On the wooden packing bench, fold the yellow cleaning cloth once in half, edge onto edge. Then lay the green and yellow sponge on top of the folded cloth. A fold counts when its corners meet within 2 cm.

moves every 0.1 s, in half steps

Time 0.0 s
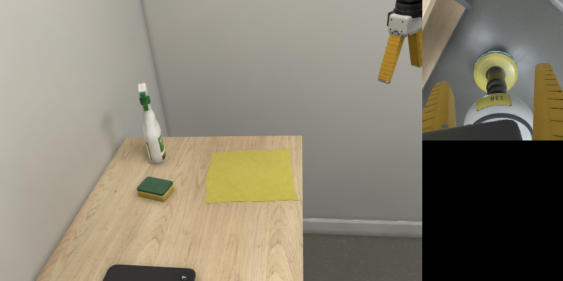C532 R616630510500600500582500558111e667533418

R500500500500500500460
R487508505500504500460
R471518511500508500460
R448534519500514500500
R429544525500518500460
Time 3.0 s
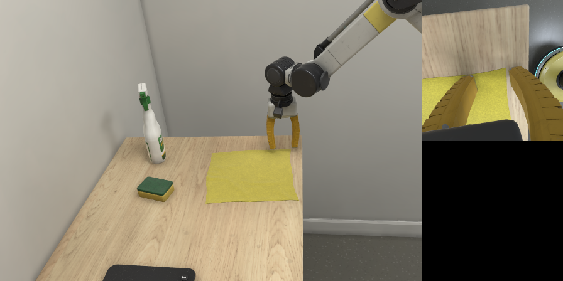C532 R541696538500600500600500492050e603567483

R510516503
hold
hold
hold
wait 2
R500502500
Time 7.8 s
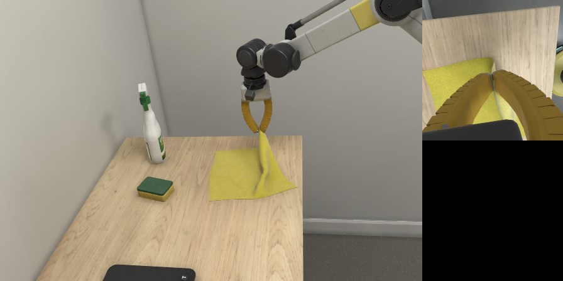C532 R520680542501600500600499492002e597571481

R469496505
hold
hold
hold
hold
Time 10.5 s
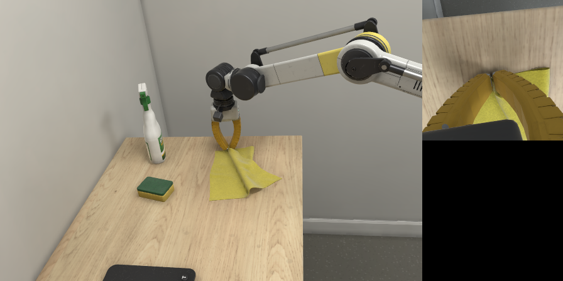C532 R496698548499600500600501493002e583605486

hold
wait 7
R500500500500500500532
hold
hold
hold
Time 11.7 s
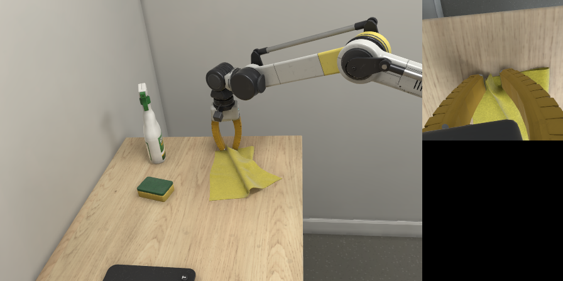C532 R496698548499600500600501493034e583605486

hold
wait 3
R500498500
R500484500
R500464500
R509446489
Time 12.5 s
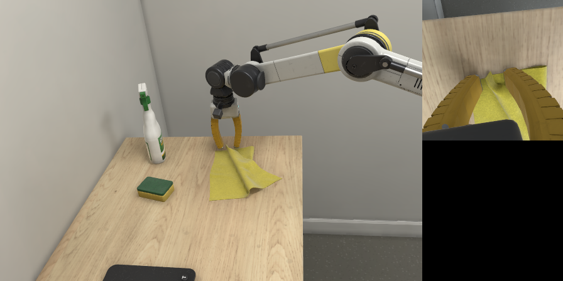C532 R496695548499600500600501493034e583603486

R520440476500502500500
R537454453
R553476435
R562492422500502498500
R564496420
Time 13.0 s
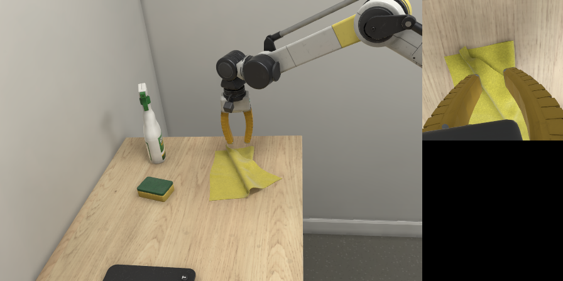C532 R506685535499600501600501491034e590578479

R562496420498502498500
R564498420
R564498420498504498500
R562502422
R555512429
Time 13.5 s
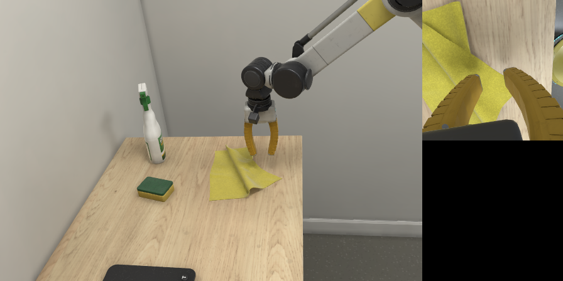C532 R523685514499600501599501489034e599561468

R550522437
R539526452
R525526466
R514518483
hold
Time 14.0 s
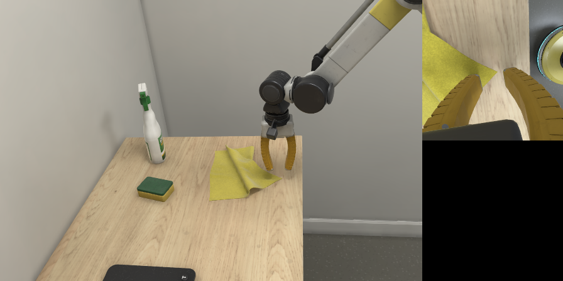C532 R532690503499600501599501489034e601557465

hold
R500500500
R498500500498500500493
R492510499
R484524500
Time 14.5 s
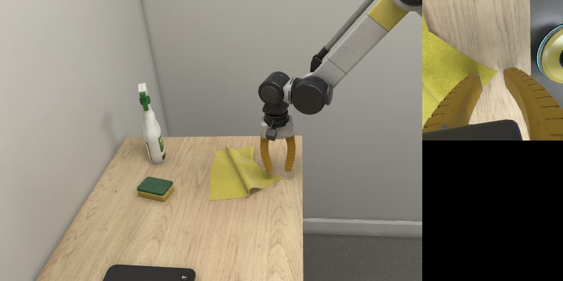C532 R531692502500600500599500489034e600558465

R480532500
R482532500500498498500
R490530501
R496528500
R498518500
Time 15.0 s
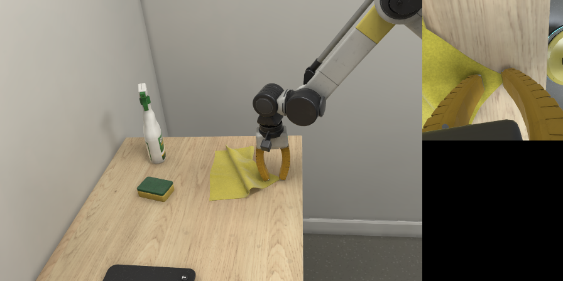C532 R528700503501600500599499490028e595565467

hold
hold
R500506500500500500490
R500506500500500500490
R500508500500500500490
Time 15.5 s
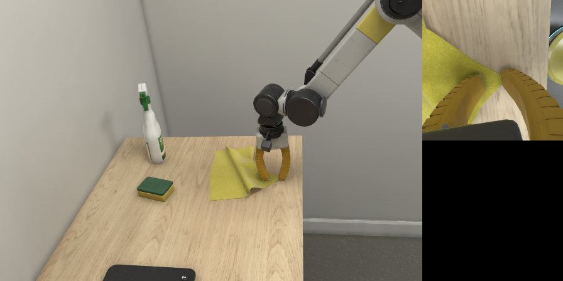C532 R528700503500600500599500490027e595565467

hold
R500508500500500500490
R502508500500500498490
R502506500500500498490
R500506500500500500490
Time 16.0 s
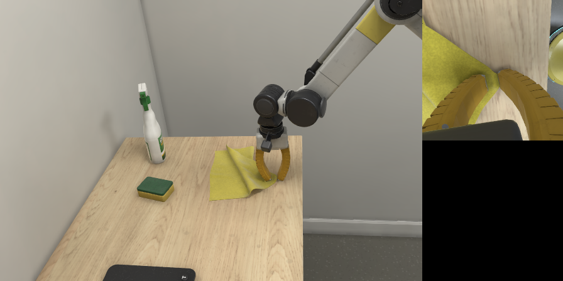C532 R528700502500600500599500490017e594565467

hold
R500506500500500498493
R500506500500500498495
hold
R502504500
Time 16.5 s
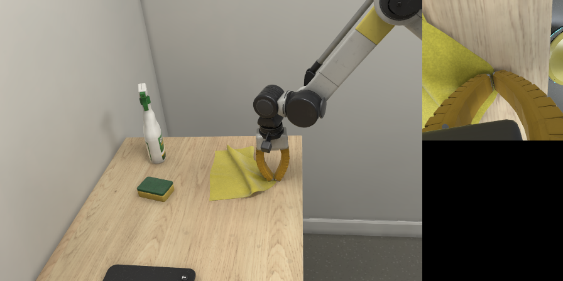C532 R528700502500600500599500490002e594565467

hold
hold
R494482501500496500500
R482462502500490500500
R462450498500478500495
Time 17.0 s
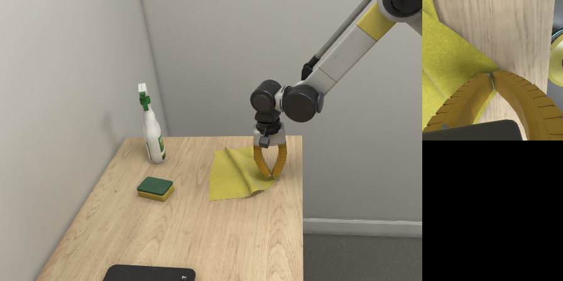C532 R525695503500600500600500495002e595563466

R444452493500468500500
R433462487500464500500
R441476486500470500500
R471490491500484502500
hold
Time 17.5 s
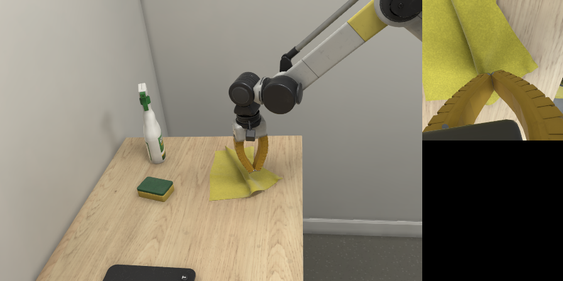C532 R513688500501600500598499518000e593564463

hold
hold
R516504504500510500530
R536508506500520500500
R551512509500528500500
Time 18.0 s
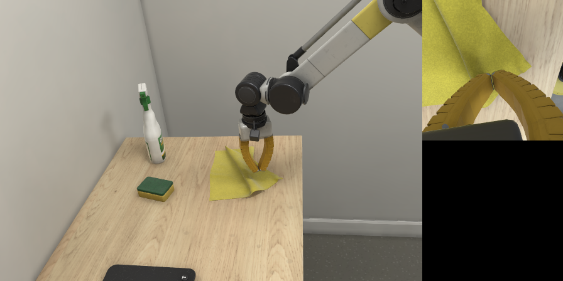C532 R518689501500600500600500509009e594563464

R555516509500532500500
R543518508500528500500
R532522505500522500500
R520526504
R510532501
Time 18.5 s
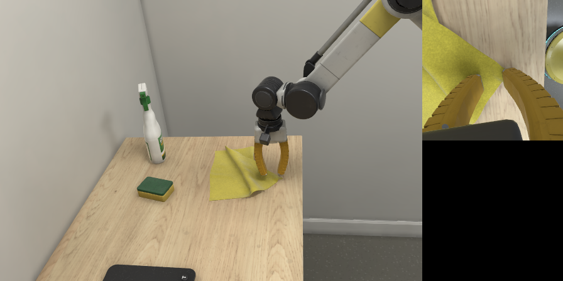C532 R527695503499600500600501490031e597562466

R504532500500500498500
R502530500
R500518500
R500508500
hold
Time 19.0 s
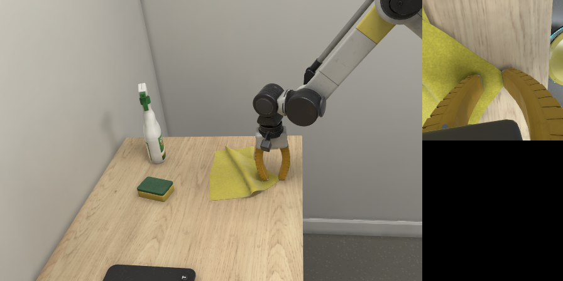C532 R528699503500600500600500490030e594565467

hold
hold
R498508500500500500490
R498508500500500500490
R500508500500500500490
R500510500
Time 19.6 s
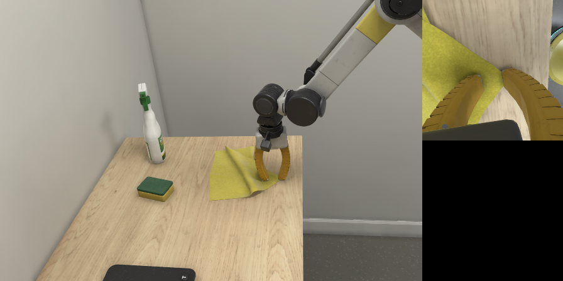C532 R528699503500600500600500490030e594565467

hold
R498508500500500500490
R498508500500500500490
R498508500500500500490
hold
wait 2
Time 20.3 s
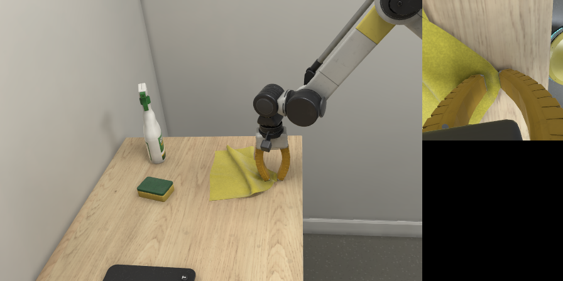C532 R528700503500600500600500490021e594565467

hold
R498508500500500498491
R500506500500500498493
hold
hold
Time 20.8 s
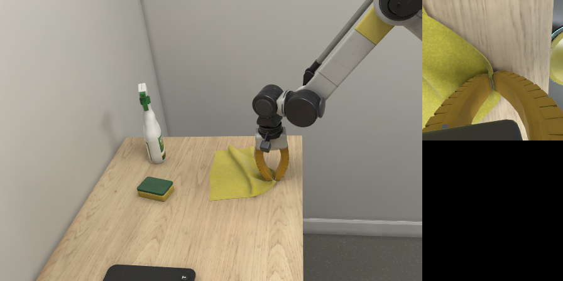C532 R527700503500600500600500490003e594565467

hold
R498502502
R492484503500496500500
R482464502500490500495
R462450496500478502500
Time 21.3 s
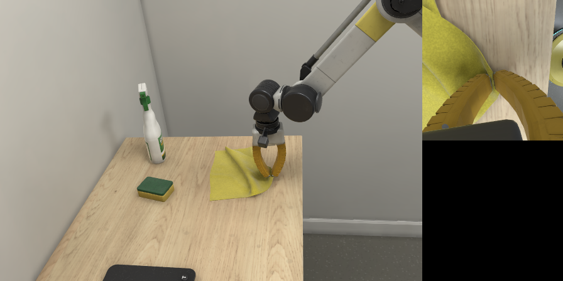C532 R525695503501600500600499495004e595564467

R445452491502468502500
R433462487502462500500
R431474483500464500500
R441486484500468502500
R453492485500474502500
